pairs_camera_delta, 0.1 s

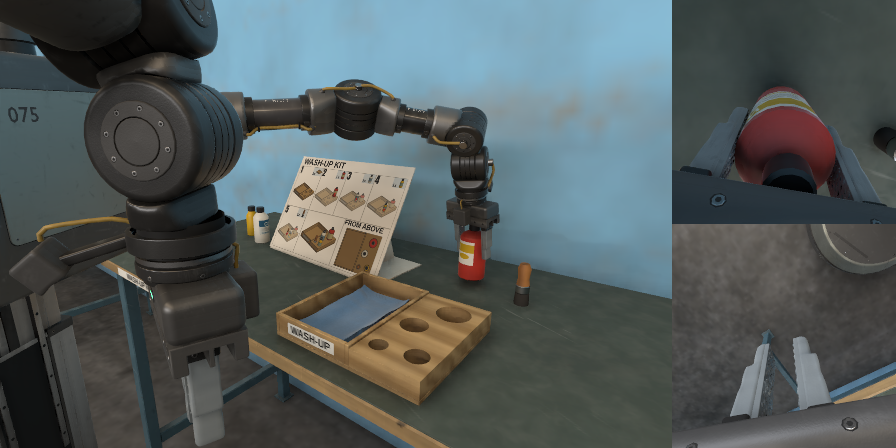R -101 146 314, 1 96 27, -50 -22 84, 18. L 323 60 958, 15 92 35, 56 21 -80, 59. Base. Camera 401, -2 -96 -27

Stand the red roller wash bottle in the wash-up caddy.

R: position x=-1 y=+0 z=+0 | L: position x=-4 y=-24 z=-15 rotation rx=+0.1 ry=+0.0 rz=-0.1 grip=-5 | base forward=+0 left=+0 turn_left=+0.0
